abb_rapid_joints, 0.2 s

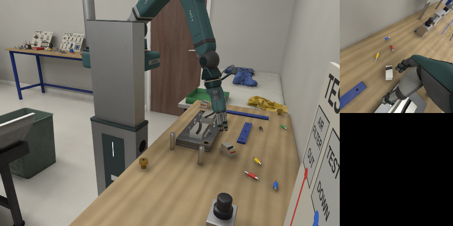R joints 110 45 109 7 60, -89 -504 139, 50 -15 -85, -85 -30 -44, 83, tips 15 -2 125, 21 95 126, 4 96 126. Torso joints 850. Base. Camera -961 -669 490, 85 39 -36, 43 -90 4
MoveAbsJ [110.4,45.0,109.2,7.3,59.6], vmax, fine, tool0;
g_MoveTo 82.6;
Set_thumb [15.1,-2.1,124.6];
Set_index [21.4,95.3,125.7];
Set_middle [4.2,95.6,125.7];
Set_torso [849.6];
Set_base [0.0,0.0,0.0];

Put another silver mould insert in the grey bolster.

MoveAbsJ [110.3,46.1,109.6,1.3,52.8], vmax, fine, tool0;
g_MoveTo 82.2;
Set_index [20.6,95.0,125.7];
Set_middle [4.2,95.8,125.7];
Set_base [-0.1,0.0,0.0];
